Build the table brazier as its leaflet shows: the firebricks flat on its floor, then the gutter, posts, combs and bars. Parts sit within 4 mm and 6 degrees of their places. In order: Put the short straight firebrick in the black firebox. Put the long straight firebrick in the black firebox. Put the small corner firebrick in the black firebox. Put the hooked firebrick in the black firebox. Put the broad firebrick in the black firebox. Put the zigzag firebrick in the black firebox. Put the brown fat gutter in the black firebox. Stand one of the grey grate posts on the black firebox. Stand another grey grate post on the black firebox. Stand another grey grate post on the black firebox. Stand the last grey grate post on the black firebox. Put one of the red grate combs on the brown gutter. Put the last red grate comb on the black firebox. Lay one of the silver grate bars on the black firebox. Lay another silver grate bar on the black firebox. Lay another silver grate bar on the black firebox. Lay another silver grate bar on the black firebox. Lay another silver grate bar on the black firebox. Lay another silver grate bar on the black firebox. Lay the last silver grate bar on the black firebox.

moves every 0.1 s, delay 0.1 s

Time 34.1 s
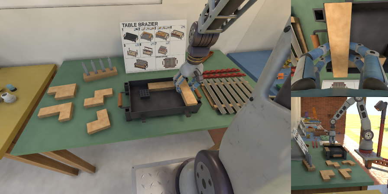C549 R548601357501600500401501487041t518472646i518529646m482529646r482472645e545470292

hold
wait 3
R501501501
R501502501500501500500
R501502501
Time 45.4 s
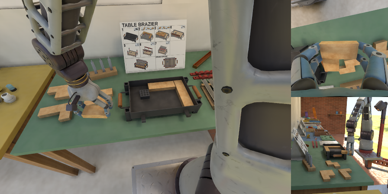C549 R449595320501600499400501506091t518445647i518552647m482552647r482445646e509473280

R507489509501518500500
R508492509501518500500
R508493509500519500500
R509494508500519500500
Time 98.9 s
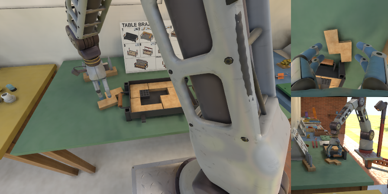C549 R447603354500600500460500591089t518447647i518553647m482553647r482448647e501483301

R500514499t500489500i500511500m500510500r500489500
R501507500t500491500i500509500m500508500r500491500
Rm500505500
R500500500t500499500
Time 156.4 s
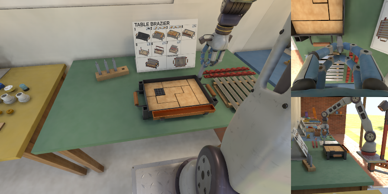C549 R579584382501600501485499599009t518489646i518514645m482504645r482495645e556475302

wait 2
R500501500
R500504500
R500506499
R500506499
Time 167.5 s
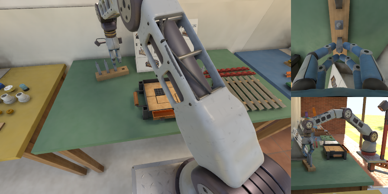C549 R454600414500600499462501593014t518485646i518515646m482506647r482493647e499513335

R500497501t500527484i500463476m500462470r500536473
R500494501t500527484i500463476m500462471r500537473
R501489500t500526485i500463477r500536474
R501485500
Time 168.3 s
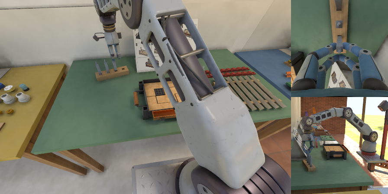C549 R454592414500600499462501593009t518488645i518513646m482503646r482494645e500511334

R511473483500501500500
R515474477500502500500
R520479470500503500500
R524486467500504500500
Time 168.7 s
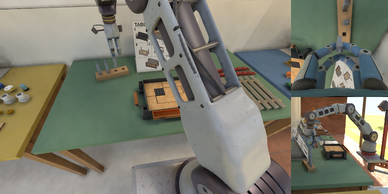C549 R458581407500600500463500593009t518488645i518513646m482503646r482494645e504500327

R529491466500504500500
R533494468499504500500
R536496472499503500500
R538498476499502500500
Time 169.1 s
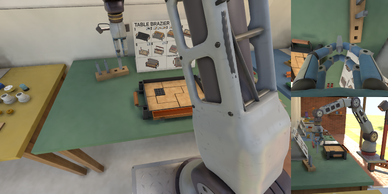C549 R470577393500600500469500595009t518488645i518513646m482503646r482494645e513486314

R540499480500502500500
R541500483
R542499482499502499500
R542499480499502499500
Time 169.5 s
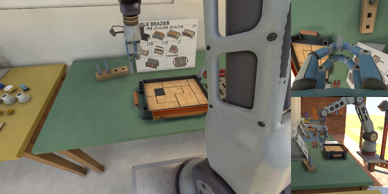C549 R487576384499600500471500596009t518488645i518513646m482503646r482494645e523478305

R542499480
R542500480500501500500
R542500481500502500500
R541499481500502500500
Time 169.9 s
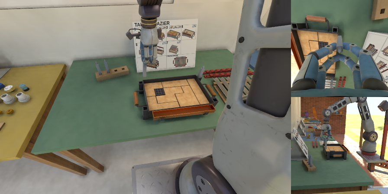C549 R505576376500600500474500596009t518488645i518513646m482503646r482494645e532472296

R540500482499502499500
R540500483499502499500
R540501483500502500500
R540500481500502500500
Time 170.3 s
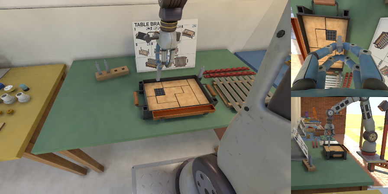C549 R522576368500600499477501597009t518488645i518513646m482503646r482494645e538469287

R541499480
R542498480500501499500
R543500479500502499500
R542502480
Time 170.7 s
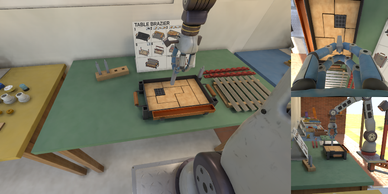C549 R539576360499600500479500598009t518488645i518513646m482503646r482494645e543466278

R542502482499502500500
R542501483499502500500
R542499483500502499500
R542498482500502499500
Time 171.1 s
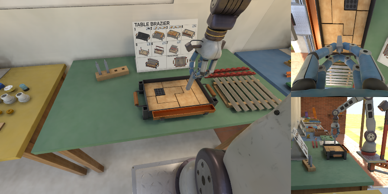C549 R557577352499600499481501598009t518488645i518513646m482503646r482494645e546465273

R541499482
R540500482500502500500
R536500483
R531502485500501499500
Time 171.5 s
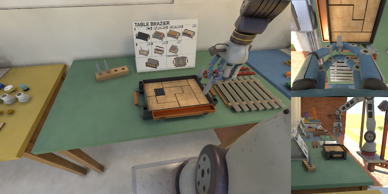C549 R575577345499600500484500599009t518488645i518513646m482503646r482494645e548465269

R522507490
R513511494499501499500
R506510497
R502507499
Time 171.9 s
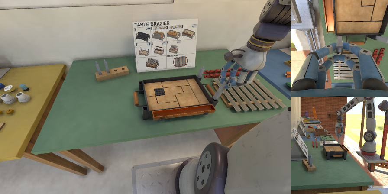C549 R585579340499600499485500599009t518488645i518513646m482503646r482494645e550465269

R500504500
hold
hold
hold
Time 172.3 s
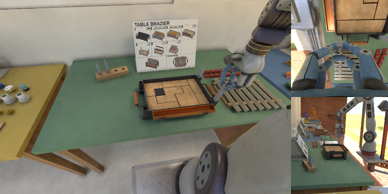C549 R585581340500600499486501599009t518488645i518513646m482503646r482494645e551465270

hold
R500500501500500499500
R500500503501501498500
hold
R500499501
hold
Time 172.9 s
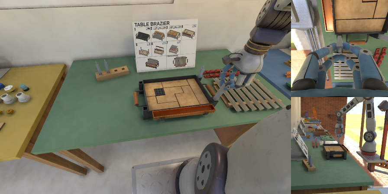C549 R585582340501600500486500599009t518488645i518513646m482503646r482494645e550465270

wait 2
R500500500
R500501500
R500502500
R501503500
R501503500
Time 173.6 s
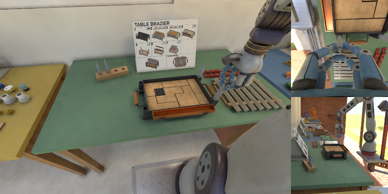C549 R585582340502600500486500599009t518488645i518513646m482503646r482494645e551465271

R500503500
R500503500
R500503500
R500502500
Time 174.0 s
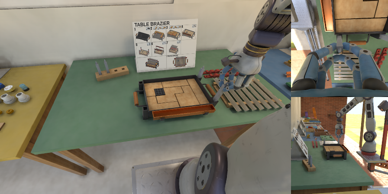C549 R586583340501600500486500599009t518488645i518513646m482503646r482494645e551465271

R500501500
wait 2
R500500500
R499502500
R499504500
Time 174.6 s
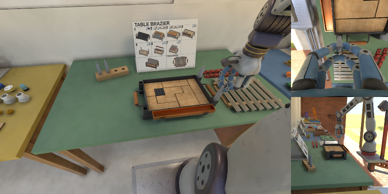C549 R586584340502600500486500599009t518488645i518513646m482503646r482494645e551465272

R499505500
R499506500
R499506500
R500506500
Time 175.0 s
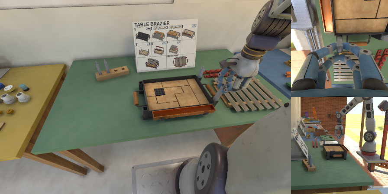C549 R585586340502600500486500599009t518488645i518513646m482503646r482494645e552466273

R500506501
R500506501
R500506500
R499506500
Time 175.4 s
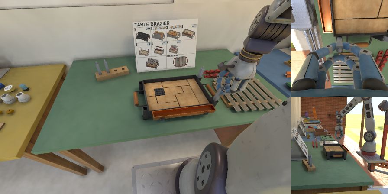C549 R585589341502600500486500599009t518488645i518513646m482503646r482494645e553466275

R499506500
R499505500
R500506500
R500506500
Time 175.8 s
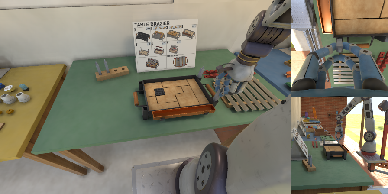C549 R585591341502600500486500599009t518488645i518513646m482503646r482494645e553466276

R500507500
R500506500
R500506500
R500500500
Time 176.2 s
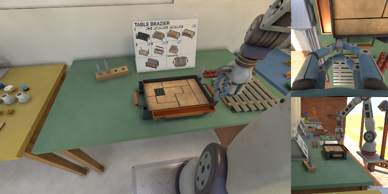C549 R585593341501600500486500599009t518488645i518513645m482503646r482494645e554467278

hold
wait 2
Rt500525486i499462476
hold
Rt500513494i500479490m500479488r500520489
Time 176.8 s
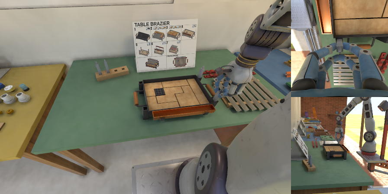C549 R585593340501600500486500599009t518488645i518513645m482504646r482494645e554467278

Rt501500500i500499500m500499500r500501500
Rt500499500i500501500m500501500r500499500
hold
Rt500500499m500500499r500500499
Ri500500499m500500499
Rt500496500i500504500m500504500r500496500
Rt500490501i500510500m500511500r500488500
Rt500486501i500513501m500518500r500484501
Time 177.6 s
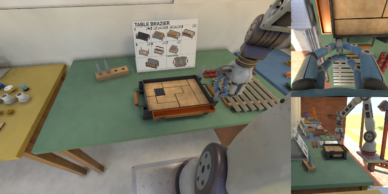C549 R585593340501600500486500599016t518485645i518516646m482507646r482491646e554467278

Rt500491501i500509501m500516500r500487501
Ri500503500
Rt500501500i500499500
Rt500502500r500498500
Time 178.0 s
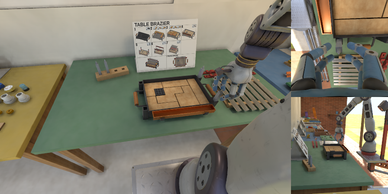C549 R585593340501600500486500599039t518472646i518528646m482524646r482476647e554467278

hold
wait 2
R500496500
R500490500t500499500m500501500
R500483500
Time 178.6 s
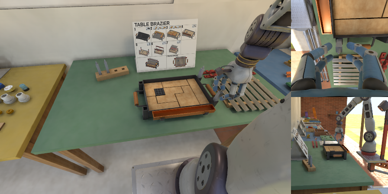C549 R585593340501600500486500599036t518474646i518526646m482526646r482474647e554466277

R500477501i500501500r500499500
R497472503
R491473506499499500500
R477482510500498500500
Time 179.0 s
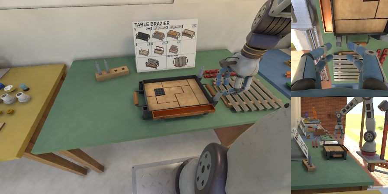C549 R584583341502600500487500599037t518473646i518527646m482527646r482473647e551465271

R462494513500498500500
R453499516500498500500
R450501519500498501500
R450502521500497501500
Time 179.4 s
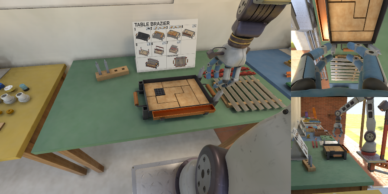C549 R571579346502600500484501599038t518473646i518527646m482527646r482473647e548465270

R451502521500497501500
R451502520500498501500
R452501520500498501500
R453499520500497501500
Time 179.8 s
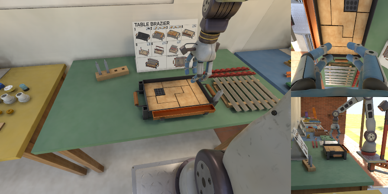C549 R550579355502600499480501598038t518473646i518527646m482527646r482473647e545466275

R454497520
R453498519501498501500
R452500519500497501500
R451500519500497501500
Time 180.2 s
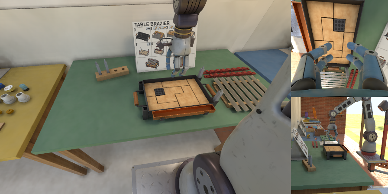C549 R530579363502600500477501597038t518473646i518527646m482527646r482473647e540467283

R452500520500497501500
R451501520
R450503521500498501500t500499500i500501500m500501500r500499500
R450502520500497501500
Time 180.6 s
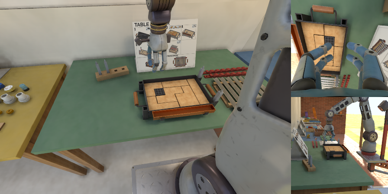C549 R509579371502600499473501596038t518473646i518527646m482527646r482473647e533471292

R450502520501497501500
R451502521501497501500
R452502522
R452501521500498501500
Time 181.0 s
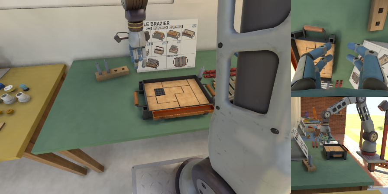C549 R488580380501600500469501595039t518472646i518528646m482528646r482472647e523476302

R451500520500497501500
R451501520500497501500
R453503520500498501500
R455506523500498500500
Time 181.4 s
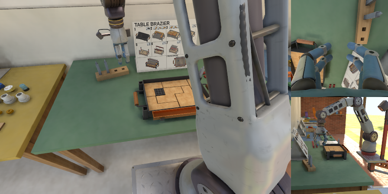C549 R467580389501600499466501594039t518472646i518528646m482528646r482472647e512485312

R458508528501498500500
R463511534501498501500
R469512536
R478516531
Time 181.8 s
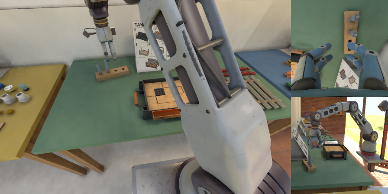C549 R449583400501600500463500593039t518472646i518528646m482528646r482472647e500500324

R486517521
R494514511500499500500
R499511504
R501506500
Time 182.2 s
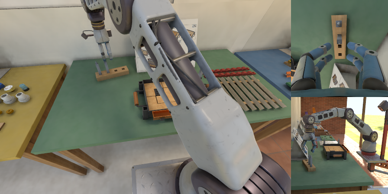C549 R443589410500600499462501593039t518472646i518528646m482528646r482472647e494514332

hold
hold
R500500500
hold
hold
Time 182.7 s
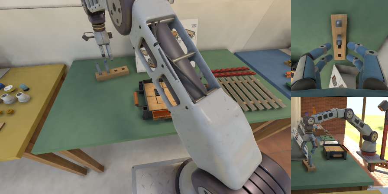C549 R443591410500600500462501592039t518472646i518528646m482528646r482472647e494514332

R499504498500501500500
R499508497t500501500i500499500m500499500r500502500
R498513497t500502499i500497499m500497499r500504499
R498515499500500501500t500508498i500489497m500489497r500512497
R499516499t500502500i500498500m500498500r500502500
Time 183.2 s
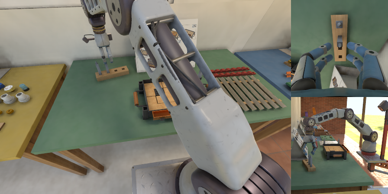C549 R442594409500600500463500593038t518473646i518527646m482527646r482474647e494514332

R500512500t500502500i500496500m500496500r500505499
R500507500t500509498i500487497m500487497r500513496
R500503500t500500501i500500501m500500501r500500501
Rt500497502i500505502m500506502r500493502
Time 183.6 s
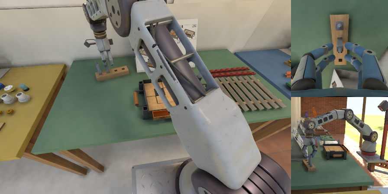C549 R442599409500600499463500593023t518479645i518519645m482518645r482483644e494515333

Rt500494502
hold
Ri500502500
Rt500502500i500499500m500499500r500500501
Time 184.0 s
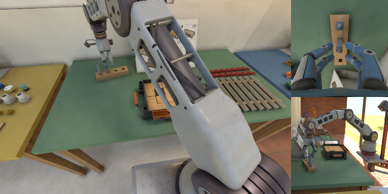C549 R442599409500600499463500593031t518476647i518523647m482523647r482477646e494515333

Rt500505500i500495500m500495500r500504500
Rt500506500r500505500
Rt500505500i500495500m500495500r500505500
Rt500505500i500495500m500495500r500505500
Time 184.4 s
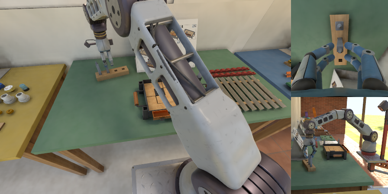C549 R442599409500600499463500593023t518480647i518520647m482520647r482479647e494515333

Rt500505500i500495500m500495500r500505500
Rt500505500i500495500m500495500r500505500
Rt500506500i500498500m500495500r500505500
Rt500500499i500500499m500495500r500505500
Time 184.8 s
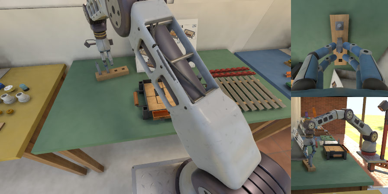C549 R442599409500600499463500593013t518486647i518516647m482515647r482485647e494515333

Rt500499499m500495500r500505500
Rm500495500r500505500
Rm500494500r500505500
Rt500503499i500496499m500496498r500504498
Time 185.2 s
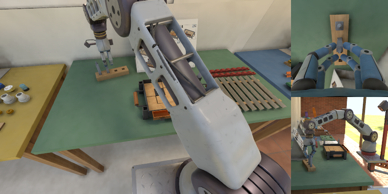C549 R442599409500600499463500593015t518485647i518516646m482509647r482491647e494515333

Rt500514494i500480492m500482490r500518490
Rt500524488i500467482m500470479r500531479
Rt500527484i500462476m500465474r500536474
Rr500535475
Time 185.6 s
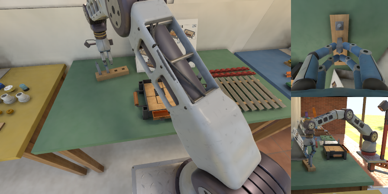C549 R442599409500600499463500593010t518488646i518514646m482505645r482495645e494515333

Rt500526485
Ri500462476
hold
R500497500
R501493500
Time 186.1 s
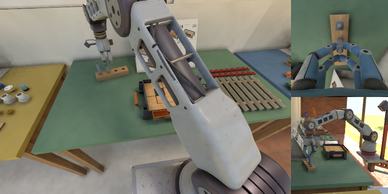C549 R442599409500600499463500593009t518489645i518514646m482505645r482495645e494515333

R502488500
R502485500
R501482500
R501480500
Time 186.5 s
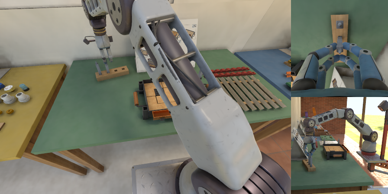C549 R443594409500600500463500593009t518489645i518514646m482505645r482495645e494513332

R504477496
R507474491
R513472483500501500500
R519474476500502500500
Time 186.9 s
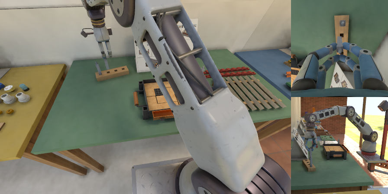C549 R445584406499600500463500593009t518489645i518514646m482505645r482495645e496508329

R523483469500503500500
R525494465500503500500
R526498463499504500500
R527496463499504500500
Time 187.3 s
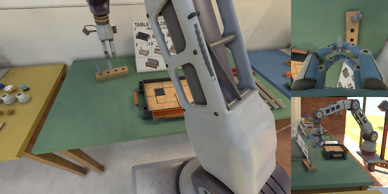C549 R455579393499600500467500594009t518489645i518514646m482505645r482495645e504493318

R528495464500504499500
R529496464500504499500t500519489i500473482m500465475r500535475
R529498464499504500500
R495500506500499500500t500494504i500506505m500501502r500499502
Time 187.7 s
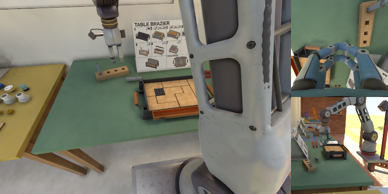C549 R467577377499600500473500596000t518496643i518504642m482505645r482495645e513481305

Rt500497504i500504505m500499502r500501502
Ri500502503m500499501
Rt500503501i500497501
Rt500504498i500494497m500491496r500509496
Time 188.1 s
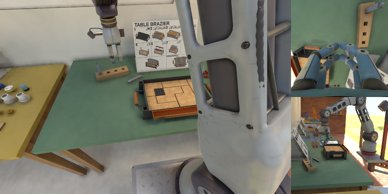C549 R464577381499600501471499596000t518492647i518508646m482507647r482493648e513481306

Rt500509496i500487494m500483492r500516492
Rt500498501i500498499m500495498r500505498
Rt500474507i500524507m500522506r500478506
Rt500451506i500541507m500550505r500450505
